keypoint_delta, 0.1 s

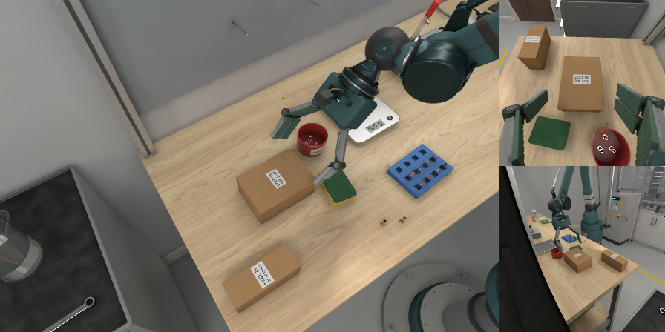R 87 686 447, -55 77 -33, -52 0 85, 146. Camera 800, -4 85 53, 100 5 0

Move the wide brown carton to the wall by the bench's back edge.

R495523497
